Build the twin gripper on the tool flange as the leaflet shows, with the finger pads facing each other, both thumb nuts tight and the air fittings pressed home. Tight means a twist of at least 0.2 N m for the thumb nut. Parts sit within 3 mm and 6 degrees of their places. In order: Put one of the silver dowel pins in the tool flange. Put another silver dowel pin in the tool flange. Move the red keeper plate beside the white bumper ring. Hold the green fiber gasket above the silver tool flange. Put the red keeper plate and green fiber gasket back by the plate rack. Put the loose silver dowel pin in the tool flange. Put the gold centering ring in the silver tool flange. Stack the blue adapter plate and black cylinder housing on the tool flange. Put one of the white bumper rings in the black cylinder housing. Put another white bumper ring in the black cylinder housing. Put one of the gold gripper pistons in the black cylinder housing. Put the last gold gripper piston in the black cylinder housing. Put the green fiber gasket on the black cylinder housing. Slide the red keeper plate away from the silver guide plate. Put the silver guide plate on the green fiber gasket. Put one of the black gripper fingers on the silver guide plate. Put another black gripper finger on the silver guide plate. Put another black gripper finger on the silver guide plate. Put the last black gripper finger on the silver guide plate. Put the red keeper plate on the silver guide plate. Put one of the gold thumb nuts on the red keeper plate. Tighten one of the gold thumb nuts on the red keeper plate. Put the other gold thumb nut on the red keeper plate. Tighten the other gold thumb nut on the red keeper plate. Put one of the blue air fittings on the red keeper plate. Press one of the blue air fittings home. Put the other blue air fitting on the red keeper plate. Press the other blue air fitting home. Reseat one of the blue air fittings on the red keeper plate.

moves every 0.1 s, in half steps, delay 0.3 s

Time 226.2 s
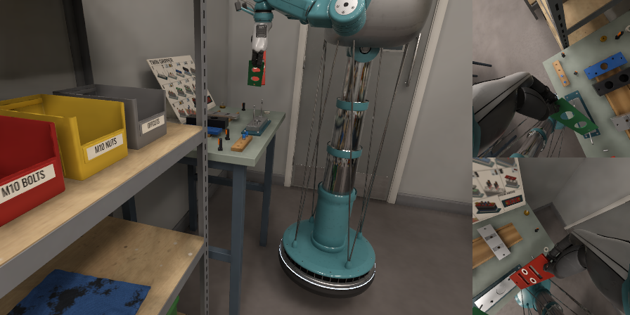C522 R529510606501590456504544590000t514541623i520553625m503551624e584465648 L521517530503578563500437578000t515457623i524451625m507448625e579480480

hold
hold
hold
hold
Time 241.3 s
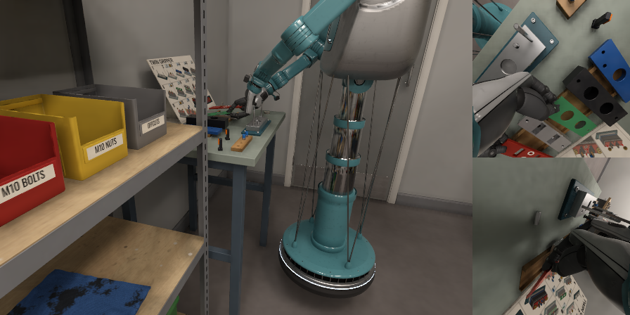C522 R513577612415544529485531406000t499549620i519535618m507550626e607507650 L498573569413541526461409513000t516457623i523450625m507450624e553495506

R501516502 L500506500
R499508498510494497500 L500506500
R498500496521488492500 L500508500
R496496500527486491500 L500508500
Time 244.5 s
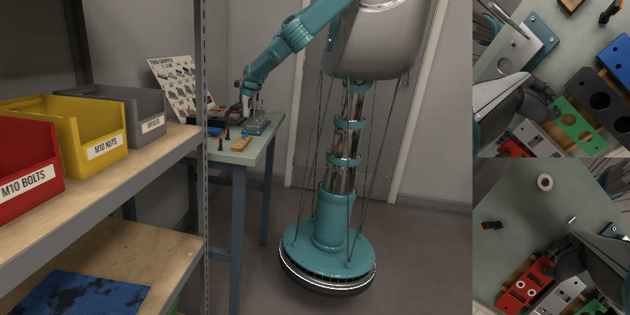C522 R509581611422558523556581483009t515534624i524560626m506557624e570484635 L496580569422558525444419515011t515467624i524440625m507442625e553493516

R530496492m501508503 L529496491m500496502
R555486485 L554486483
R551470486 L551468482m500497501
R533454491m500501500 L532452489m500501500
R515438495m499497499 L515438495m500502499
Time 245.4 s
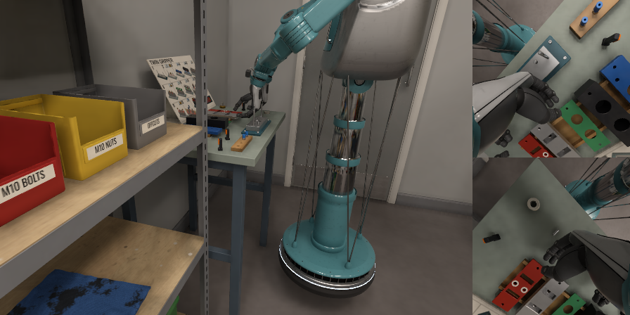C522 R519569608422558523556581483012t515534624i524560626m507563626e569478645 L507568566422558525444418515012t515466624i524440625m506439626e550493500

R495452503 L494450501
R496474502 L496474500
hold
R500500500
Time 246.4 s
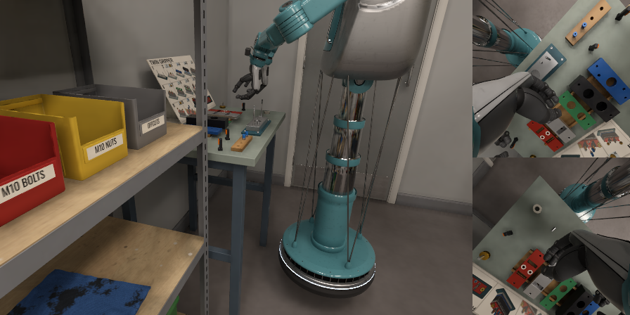C522 R518551609422558524556581483011t515534624i524560626m506560625e567467653 L505551566422558525444418515012t515466624i524440625m506440625e545486495

R547524495476518483500 L495490471513464498500
R547520495477520484500 L496488473513464496500
R547518495477520484500 L493490472513464496500
R544516494477520484500 L495490471514466498500
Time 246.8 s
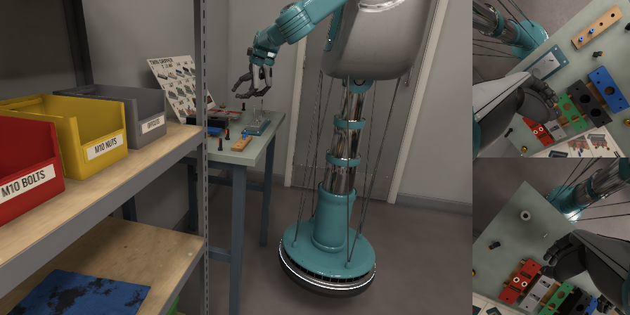C522 R526556608430567523560573468011t515534624i524560626m506560625e570470656 L504549561420558515442419500012t515466624i524440625m506440625e546486491

R542514495477522484500 L495490471514466498500
R541512498480522485500 L496490473514466498500
R538512501480522485500 L498490472512464497500
R538510501481522487500 L499490474513466496500
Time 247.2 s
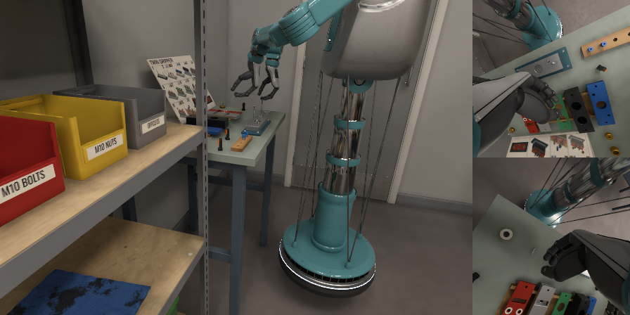C522 R536560607442579520561559447011t515534624i524560626m506560625e576473662 L503547554419559499443422476012t515466624i524440625m506440625e548487486

R537508502481522487500 L499494474514466498500
R537506502481522487500 L499492474514466498500
R535506503483522488500 L499492474514466498500
R533506504483524488500 L497492475514466498500
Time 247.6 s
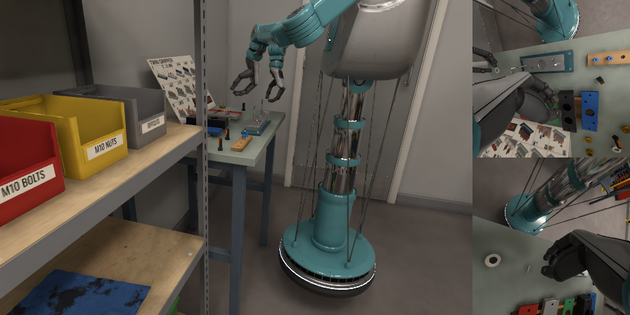C522 R546563606455588516555541427011t515534624i524560626m506560625e584476669 L503545547424563483451428451012t515466624i524440625m506440625e551489480

R528504508484524490500 L499494476513466496500
R529504510484524490500 L499494476513466496500
R528502511486524489500 L498494477514466498500
R526502512486524489500 L498494477514466498500
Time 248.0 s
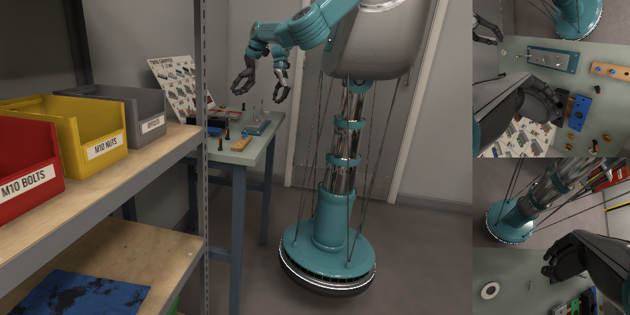C522 R553564607465593511546527415011t515534624i524560626m506560625e589477672 L503543542430566472463434434012t515466624i524440625m506440625e553490477

R526502512487524491500 L498494477514468498500
R525502515489524490500 L499496479514468498500
R524502517489524490500 L499496479514466498500
R523502520489524492500 L500496478514466498500
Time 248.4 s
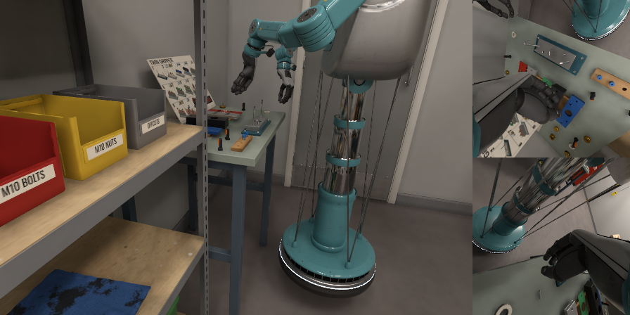C522 R560565609474596506531514406011t515534624i524560626m506560625e597477677 L503542536441571463481443420012t515466624i524440625m506440625e556490473

R522502523490524494500 L499496479514468498500
R520500524490524494500 L499498479514468498500
R520500524492524493500 L499500479516468497500
R519502526492524493500 L499500480516468497500
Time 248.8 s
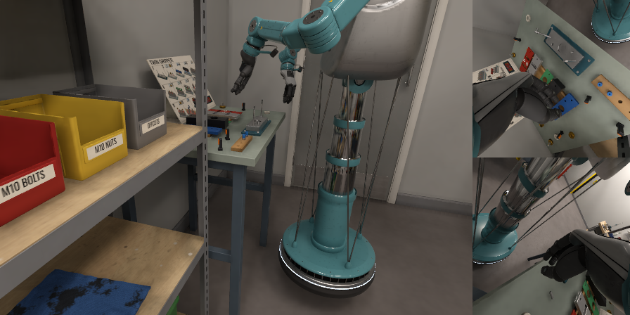C522 R565565613482598502514505401011t515534624i524560626m506560625e604476681 L503541531452577458501452412012t515466624i524440625m506440625e559491470

R518502529494524492500 L499500480514468498500
R517500532495524494500 L498498481514468498500
R517500530495524494500 L498500483516470497500
R517500532495524494500 L498500483517470498500
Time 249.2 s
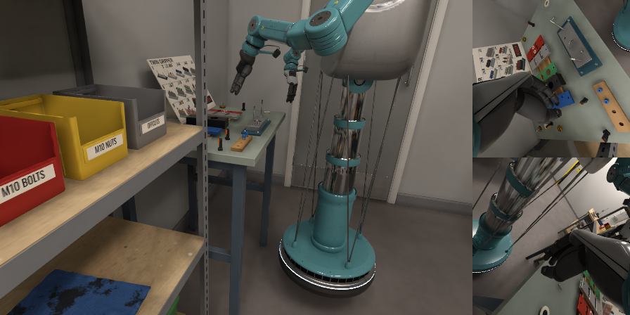C522 R570565618487599498495498400011t515534624i524560626m506560625e612474685 L504541527465583457522463410012t515466624i524440625m506440625e562492466

R514500533496524495500 L498502481515468499500
R515500535497522495500 L498500481514468498500
R516500537497522495500 L496500482516470497500
R514500538498522496500 L497502484517470498500
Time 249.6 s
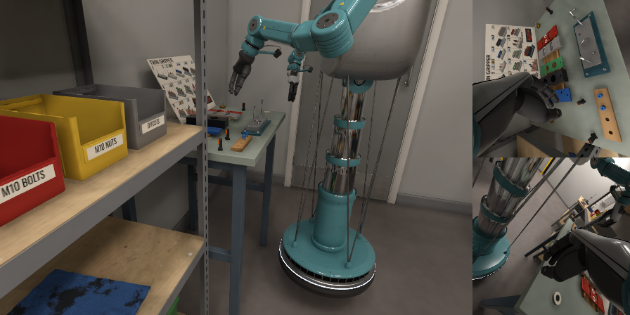C522 R573565625492600496477495403011t515534624i524560626m506560625e618472688 L504541523476589460542473414012t515466624i524440625m506440625e566494464

R514500538500522496500 L497502484517470498500
R514500538500522496500 L497502484517470498500
R512498539500520496500 L497502484517472498500
R510498540501520497500 L497500484517472498500
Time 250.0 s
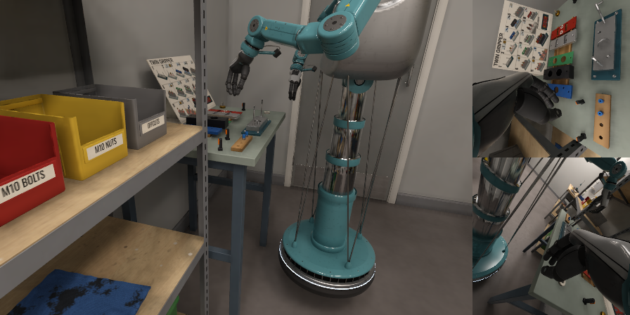C522 R577565632495600496460494408011t515534624i524560626m506560625e625468690 L503542519487593467561482423012t515466624i524440625m506440625e570495462

R513498540501520497500 L495500485517470498500
R513498540501520497500 L495500485517470498500
R510496540501520497500 L495500485517472498500
R508496540504518498500 L495500485517472498500
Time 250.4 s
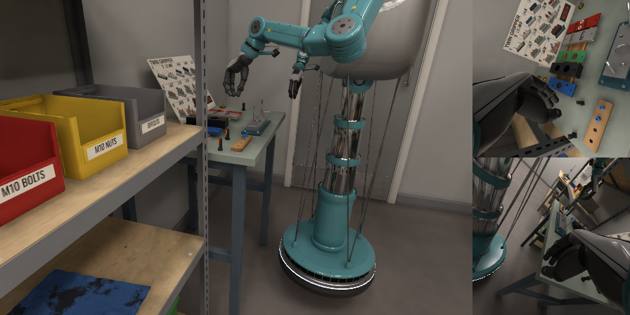C522 R579565641497600496446495416011t515534624i524560626m506560625e630464691 L503542516494597478577490437012t515466624i524440625m506440625e574496460

R507496539504518498500 L495500485517472498500
R507496539504518498500 L493500486517474498500
R506496531502514499500 L494500487513478500500
R506498522502508499500 L497500490509484500500
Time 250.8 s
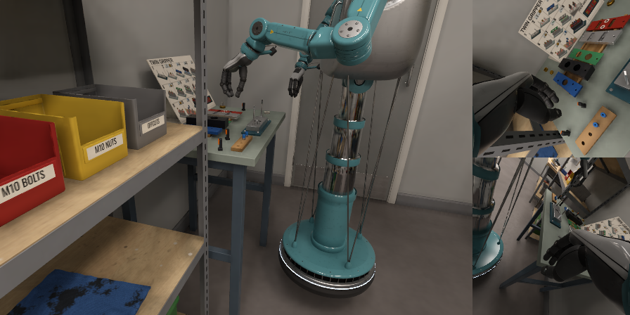C522 R582564650499600498434498425011t515534624i524560626m506560625e635461692 L502542513499600490589496454012t515466624i524440625m506440625e578498459

R503500512502504499500
L500500500502498499500
L500500500
hold
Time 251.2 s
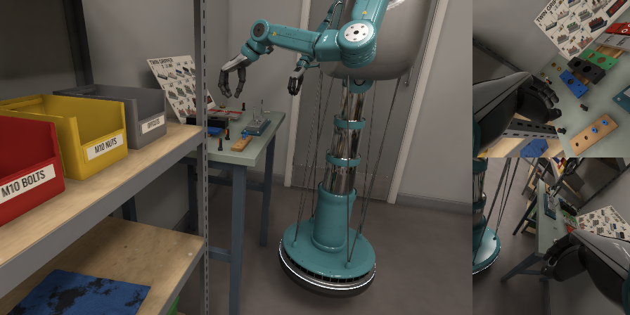C522 R583563656500600500427500432011t515534624i524560626m506560625e637458693 L501542511500600501595500469012t515466624i524440625m506440625e582499459

B500500501
B501502508
B503506521
B505510536
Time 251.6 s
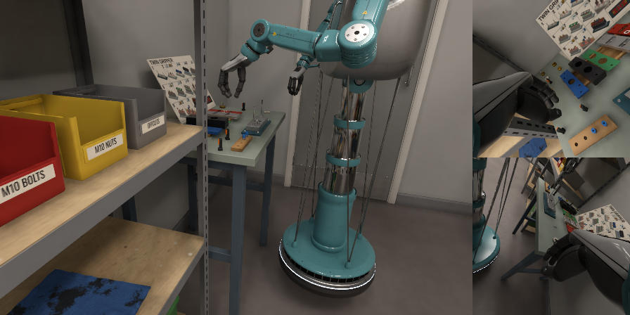C522 R583563657500600500426500432011t515534624i524560626m506560625e637458693 L501542511501600501596500471012t515466624i524440625m506440625e582499459

R498498496 B507513549
B508516559
B508518565
L500500500 B508518568
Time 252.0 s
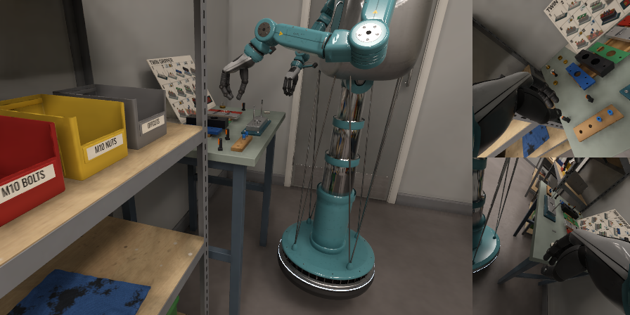C522 R573563651500600500432500427011t515534624i524560626m506560625e627458691 L503542498501600501598500478012t515466624i524440625m506440625e586499454

B508518568
R500500500 B508517564
B507515556
B506512545
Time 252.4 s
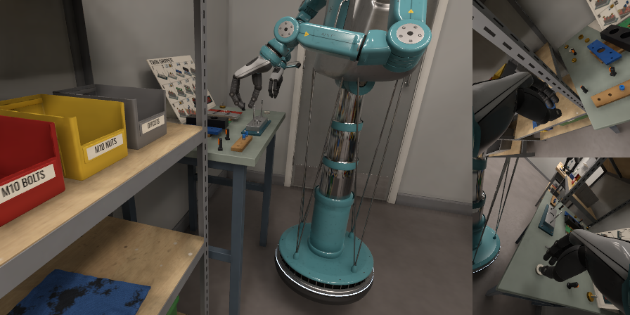C522 R548563628500600500451500413011t515534624i524560626m506560625e588458679 L515542463500600502600500501012t515466624i524440625m506440625e608499439

B504508532
B502504518
hold
hold
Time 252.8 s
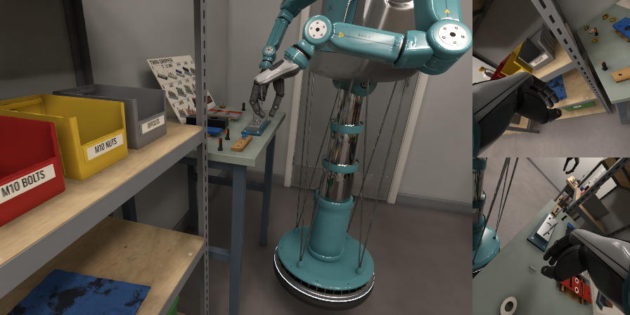C522 R535563611500600500464500407011t515534624i524560626m506560625e568458667 L526542443500600502599500516012t515466624i524440625m506440625e622499433

hold
hold
hold
hold
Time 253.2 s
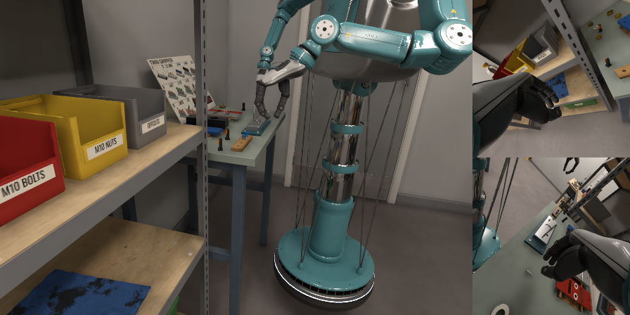C522 R535563610500600500465500406011t515534624i524560626m506560625e566458667 L527542443500600502599500517012t515466624i524440625m506440625e623499433

hold
Re501500502 L500498500e498508496
R500498500e500500504 Le497512495
Re503500505 Le497516493
Re503502505 Le497518493
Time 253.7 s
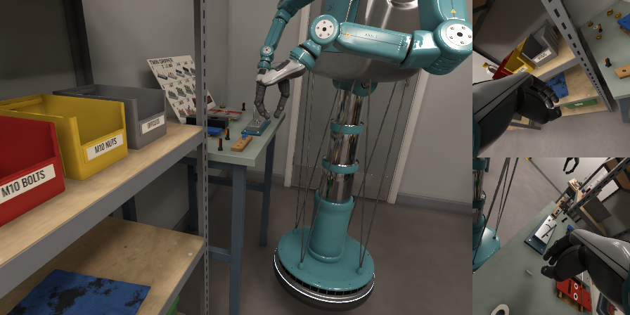C522 R535563610500600500465500406011t515534624i524560626m506560625e566458667 L527542443500600502599500517012t515466624i524440625m506440625e623499433

Re503504505 L500498500e496522491
Re505506506 Le495524489
Re508506507 Le492526488
Re510508506 Le492528488
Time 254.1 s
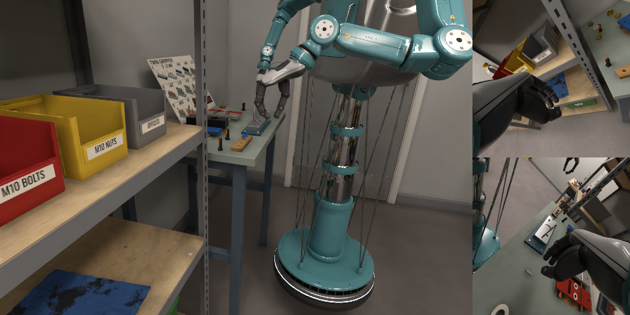C522 R534563610499600500465500406011t515534624i524560626m506560625e567458668 L527542442500600502599500517012t515466624i524440625m506440625e622503432

Re510508506 Le489530487
Re512508506 Le488530488
Re511508504 Le488530488
Re511506504 Le488530488
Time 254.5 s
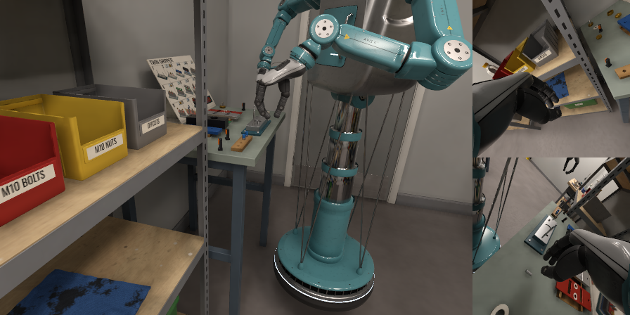C522 R534563610499600500465500406011t515534624i524560626m506560625e568460669 L527542442500600502599500517012t515466624i524440625m506440625e621508429

Re510508502 Le486530489
Re512508501 Le486530489
Re512508501 Le485528487
Re513508498 Le483528488
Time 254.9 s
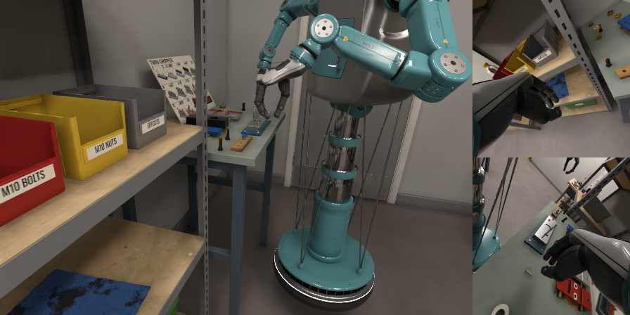C522 R534563610499600500465500406011t515534624i524560626m506560625e571461670 L527542442500600501599500517012t515466624i524440625m506440625e618515427

Re513508498 Le481530489
Re514508498 Le481530489
Re513508498 L500502500e485524492
R500502500e510508497 Le488518493
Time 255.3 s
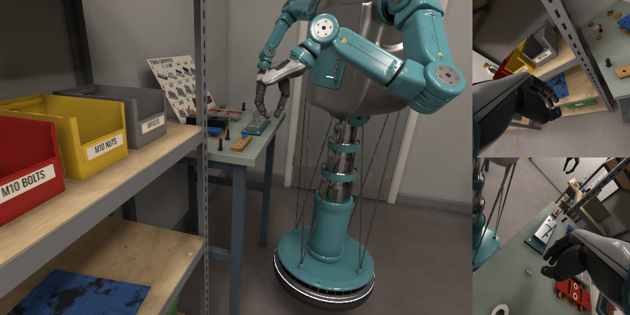C522 R535563610500600500465500406011t515534624i524560626m506560625e574463670 L527542442500600501599500517012t515466624i524440625m506440625e614523424

Re508506498 Le490514494
hold
Re504504498 Le495508498
L500502500
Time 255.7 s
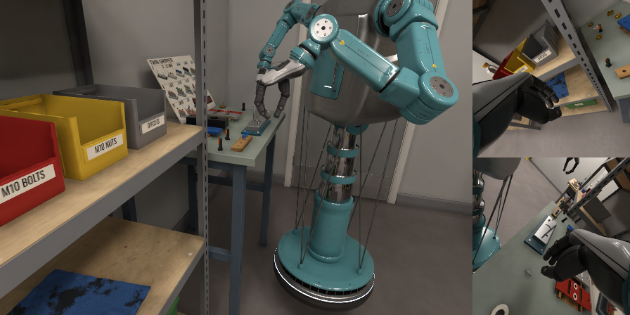C522 R534563610499600500465500406011t515534624i524560626m506560625e576465669 L527542442500600501599500517012t515466624i524440625m506440625e611527422

hold
hold
hold
hold
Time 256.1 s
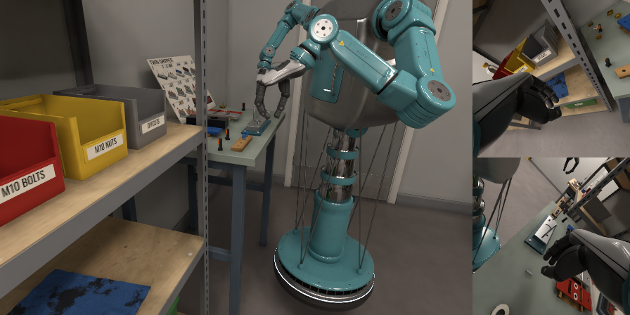C522 R535563610500600500465500406011t515534624i524560626m506560625e577465669 L528542443500600502599500517012t515466624i524440625m506440625e610529421

Rt500495501i500507501m500497498
Rt500481503i499522503m499486485
Rt500466502i495535501m499481466
Rt501463499i492536498m500487457
Rt500470496i492526495m501496468
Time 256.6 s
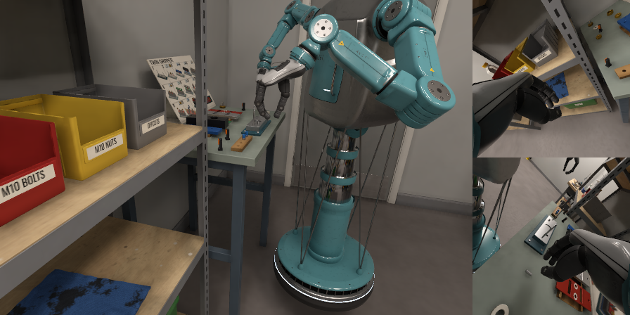C522 R534563610499600500465500406014t515532625i524563626m506559624e577465669 L527542442500600502599500517012t515466624i524440625m506440625e610528422

Rt500483496m501501484
hold
Rm500501496
hold
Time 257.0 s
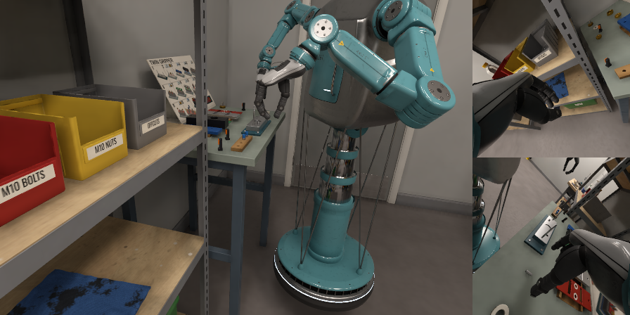C522 R534563610500600500465500406068t515491624i516604624m506542578e577465669 L527542442500600502599500517012t515466624i524440625m506440625e610529422

R500502500t500502501i500492502
R500506500t500508502i500486502
R502512499t500511501i500484498
R502520499t500513501i500488494
R502526499t500510500i500489487
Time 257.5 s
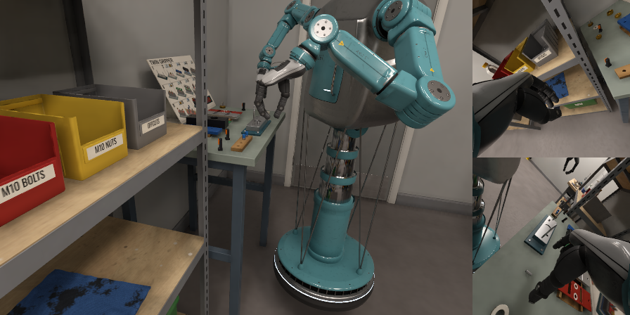C522 R534563610499600500465500406071t515488623i515604624m506543575e577465669 L527542442500600502599500517012t515466624i524440625m506440625e610529422

R502528499i501489485
R502528499t500502497i501489488
R501528497t500504493i501490494
R502528499t501510486i501491498
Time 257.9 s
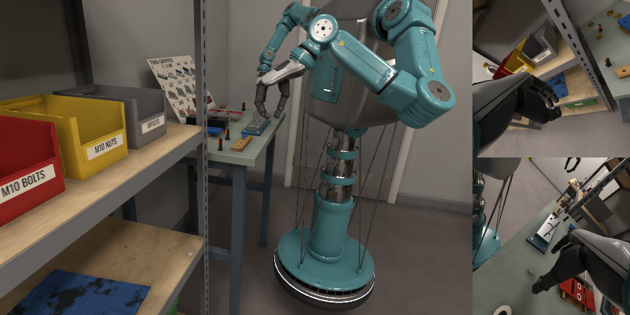C522 R535567610500600500465500406047t515502626i515585619m506543575e575468669 L527542442500600502599500517012t515466624i524440625m506440625e610529422

R502528499t501511484i501495500
R503528501t501510487i501495500
R502528499t501509493i501496500
R500526500t501509498i500496500
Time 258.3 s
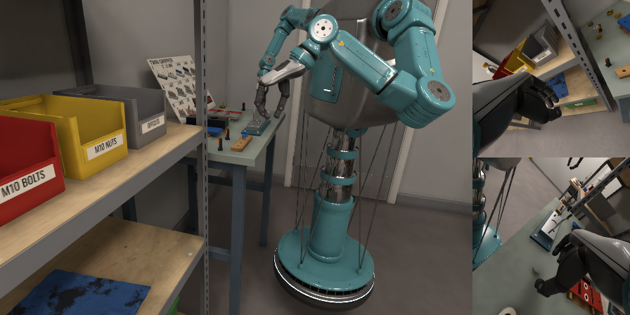C522 R535574609500600500465500406034t516509619i517571608m506543575e571472669 L527542442500600502599500517012t515466624i524440625m506440625e610529422

R500522500t501508500i499500500
R500516500t500503499i501496498m500500498
R500508500t500499500i500499500m500500499
Rt500502500m500500501
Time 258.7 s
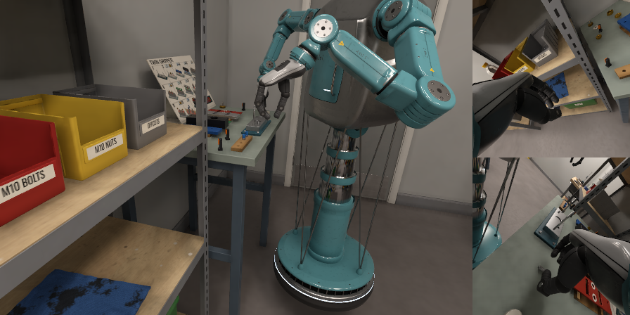C522 R535580609500600500465500406018t517521606i518566608m506543575e569477669 L527542442500600502599500517012t515466624i524440625m506440625e610529422

Rt500503500m500500501
R500500500t501504500
Rt501505498i501495498m500500499
R500502500t500502500i500498500m500501500
